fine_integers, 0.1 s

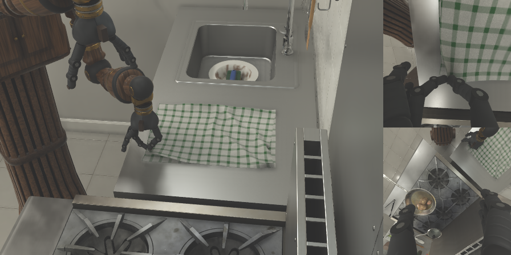R 666 28 583, 0 0 -100, 0 100 0, 126, tips 0 -75 145, 23 74 147, 0 74 147, -23 74 147. L 439 241 69, 4 -4 -100, 71 70 0, 0, tips 0 9 143, 23 -78 145, 0 -6 144, -23 -77 145. Camera 1598 -367 1225, -63 43 -64, 59 80 -4
66623,2787,58261,12,-31409,-3,12610,0,-7531,14509,2303,7362,14674,0,7362,14674,-2303,7362,14674,43921,24098,6850,11865,28528,-383,0,0,871,14308,2303,-7777,14467,0,-578,14396,-2303,-7749,14523

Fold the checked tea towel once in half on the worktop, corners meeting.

66574,2877,58275,20,-31409,4,12610,0,-7528,14510,2303,7360,14675,0,7360,14675,-2303,7360,14675,43800,23615,5620,11885,28568,-283,0,0,-16,13904,2303,-7846,14475,0,655,13787,-2303,-7756,14517
